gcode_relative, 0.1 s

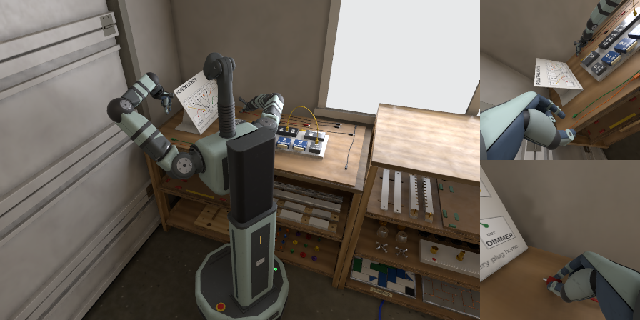R 684 -523 35, 60 35 -72, 51 -86 0, 0, tips 14 32 104, 13 50 106, 6 37 55, -9 34 51. L 482 64 308, -1 0 -100, -71 70 0, 13, tips 13 -21 104, 13 -57 105, 5 -37 62, -9 -34 55. Base. Camera -860 578 996, 67 -46 -58, -59 -81 -3

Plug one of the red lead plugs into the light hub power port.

T1 G91 G1 X-5.0 Y-0.4 Z17.3 A-1.8 B2.3 C1.3 S0.0
T1 M100 (thumb) -1.9 -7.0 7.0
T1 M100 (index) -2.0 6.0 7.0
T1 M100 (ring) 0.0 1.0 -0.8
T2 G91 G1 X-0.4 Y0.2 Z0.2 A0.0 B0.0 C0.0 S13.4
